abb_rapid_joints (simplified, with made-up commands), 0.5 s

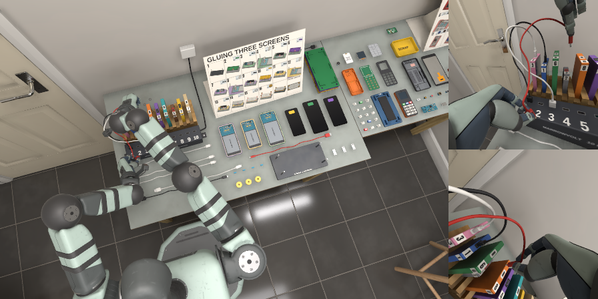R joints 97 -17 131 18 59 64 -92, 677 14 224, 8 -25 -97, 100 0 8, 0, tips 13 33 103, 14 47 104, 5 37 56, -8 35 50. L joints 126 3 40 120 55 36 79, 527 81 109, 43 -44 -79, -71 -71 0, 0, tips 14 -32 104, 14 -46 105, 6 -38 52, -8 -36 47. Torso joints 695. Base. Camera 175 -150 1253, 25 -10 -96, -28 -96 2
T_ROB_R: MoveAbsJ [96.6,-16.8,130.6,18.4,59.4,64.3,-91.8], v10, fine, tool0;
T_ROB_R: g_MoveTo 0.0;
T_ROB_R: Set_thumb [12.9,32.9,103.4];
T_ROB_R: Set_index [14.2,47.2,104.5];
T_ROB_R: Set_middle [5.5,37.0,56.0];
T_ROB_R: Set_ring [-8.3,34.8,50.0];
T_ROB_L: MoveAbsJ [125.7,3.4,39.9,120.3,54.7,35.8,79.0], v10, fine, tool0;
T_ROB_L: g_MoveTo 0.0;
T_ROB_L: Set_thumb [13.8,-32.4,104.2];
T_ROB_L: Set_index [14.2,-46.4,105.0];
T_ROB_L: Set_middle [5.6,-37.8,52.4];
T_ROB_L: Set_ring [-8.2,-35.7,46.8];
Set_torso [695.2];
Set_base [0.0,0.0,0.0];

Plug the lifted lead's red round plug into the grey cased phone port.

T_ROB_R: MoveAbsJ [96.2,-13.0,124.6,23.6,64.7,54.9,-86.5], v50, fine, tool0;
T_ROB_R: Set_thumb [13.4,35.6,102.7];
T_ROB_R: Set_index [14.6,44.1,103.5];
T_ROB_R: Set_middle [5.4,36.9,56.2];
T_ROB_R: Set_ring [-8.3,34.8,49.9];
T_ROB_L: MoveAbsJ [125.6,3.4,39.9,120.2,54.7,35.8,79.0], v10, fine, tool0;
T_ROB_L: Set_thumb [18.1,-57.3,92.2];
T_ROB_L: Set_index [17.7,-24.4,93.7];
T_ROB_L: Set_middle [5.6,-37.9,52.4];
T_ROB_L: Set_ring [-8.2,-35.7,46.7];
Set_base [0.0,-0.2,0.0];
